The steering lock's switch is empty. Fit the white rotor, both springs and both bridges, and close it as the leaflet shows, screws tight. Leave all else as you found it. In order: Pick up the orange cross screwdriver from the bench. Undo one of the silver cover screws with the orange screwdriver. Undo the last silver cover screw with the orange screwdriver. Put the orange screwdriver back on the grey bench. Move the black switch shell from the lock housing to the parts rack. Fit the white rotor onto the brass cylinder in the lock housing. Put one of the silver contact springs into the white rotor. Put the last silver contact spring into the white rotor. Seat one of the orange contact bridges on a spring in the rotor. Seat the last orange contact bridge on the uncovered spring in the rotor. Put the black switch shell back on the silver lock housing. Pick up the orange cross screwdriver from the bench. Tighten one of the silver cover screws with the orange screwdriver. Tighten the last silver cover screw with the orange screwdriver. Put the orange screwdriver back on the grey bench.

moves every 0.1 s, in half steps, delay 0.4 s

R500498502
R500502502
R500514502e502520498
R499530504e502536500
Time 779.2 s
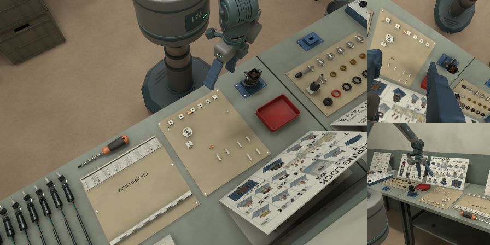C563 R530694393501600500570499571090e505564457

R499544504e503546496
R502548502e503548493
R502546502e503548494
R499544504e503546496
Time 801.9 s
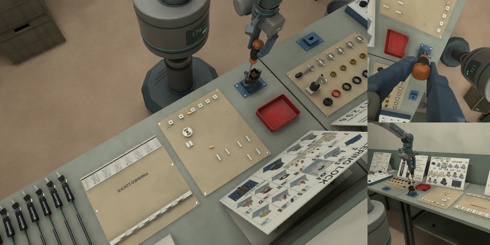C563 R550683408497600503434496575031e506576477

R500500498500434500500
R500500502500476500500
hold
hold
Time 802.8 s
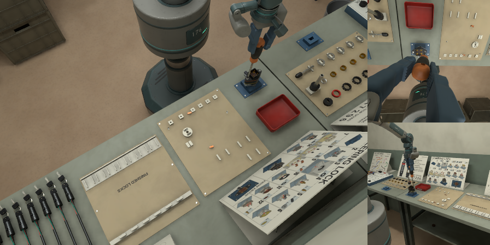C563 R549683405496600498404496471031e506576478

R502498511498618500500
R506496511500618500500
R506496509500618498500
R509498508498618498500
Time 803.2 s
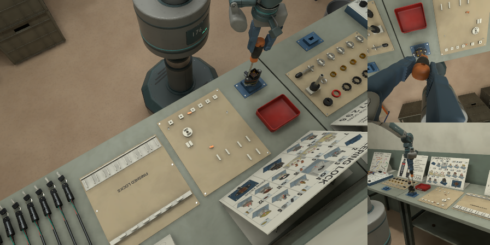C563 R549682406496600500400496507031e506576478

R507498507498620500500
R509498506498620500500
R510498502498618498500
R510496500498618498500
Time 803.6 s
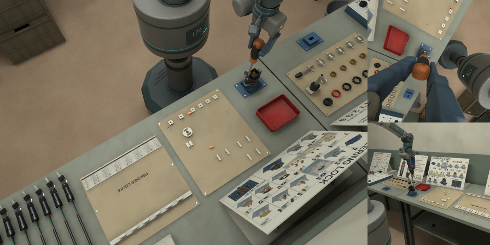C563 R550682408497600503443496582031e506576477

R509496498498618500500
R507496495498618500500
R505498493498620498500
R503498493498620498500
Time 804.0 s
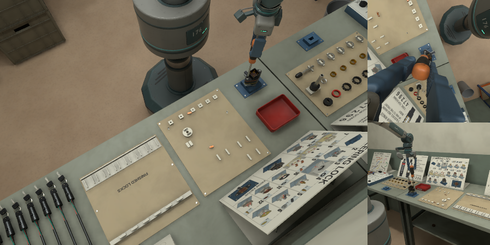C563 R552682408501600504528496596031e506576478

R502498492498618500500
R500496492498618500500
R498496491498620500500
R493496493498620500500
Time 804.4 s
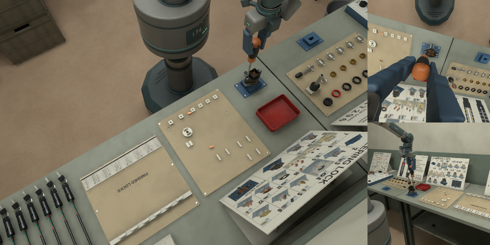C563 R554682407504600502592496538031e506576478

R491498494498618500500
R491498496498618500500
R490498498498610500500
R494500501498570500500
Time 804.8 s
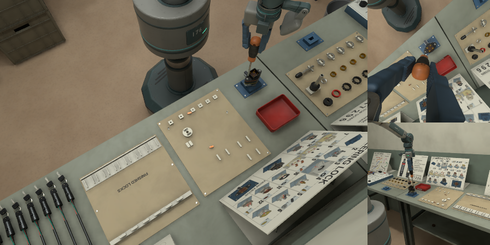C563 R554682405504600498587496452031e506576478

R497502504498518502500
R503500505500454502500
R507500505502406500500
R509498508502384500500
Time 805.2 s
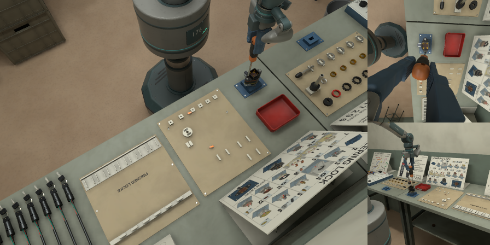C563 R552682403501600496520496402031e506576478

R508498512502382500500
R506498513502382502500
R502498513502380500500
R500498512504380501500
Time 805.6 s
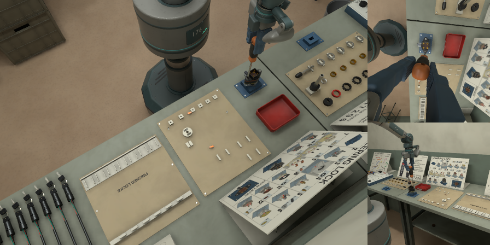C563 R553683404502600496543495410031e506576478

R498498512504382503500
R495498513502382502500
R491498513502380502500
R490498510502380502500
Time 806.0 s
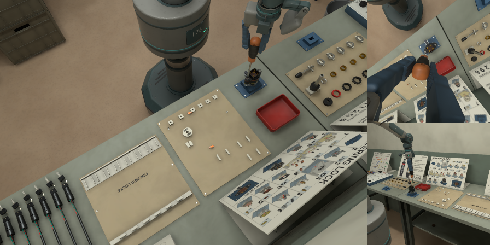C563 R554683406504600498597496477031e506576478

R491498506502382502500
R489498504502382502500
R487498502502380502500
R488498500502380502500
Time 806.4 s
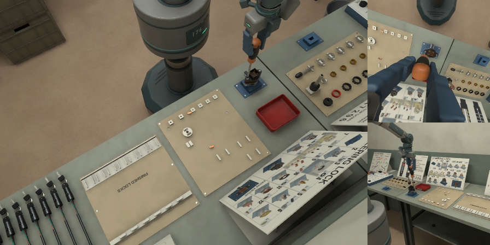C563 R554683408503600502578496562031e505576478

R490498498500382502500
R491498496500382502500
R491498494500382502500
R493498493500382500500
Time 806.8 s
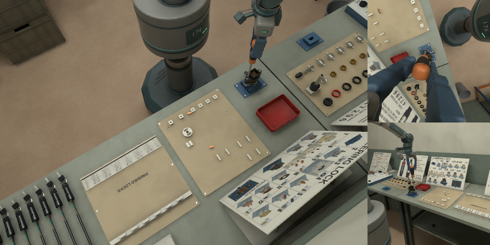C563 R551683408500600504501496600031e506576477

R495498493500380500500
R499498494500380500500
R501498494500390500500
R501498496500432500500
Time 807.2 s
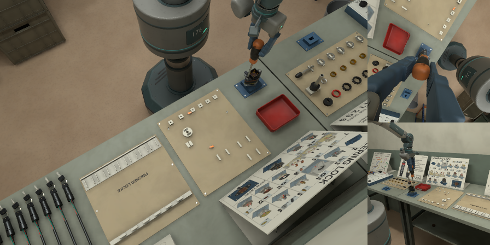C563 R549683407497600502423496563031e506576477

R500498500500476500500
R500498502500496500500
hold
hold
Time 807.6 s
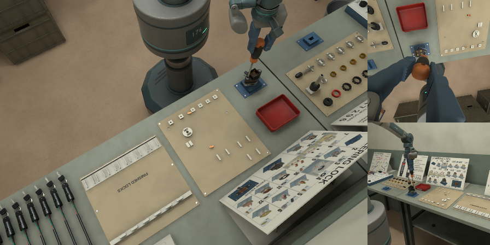C563 R549683405496600499402496482031e506576478

R500496502
R499494504500508500500
R499492506500550500500
R498494512498594500500
R500496512498616500500
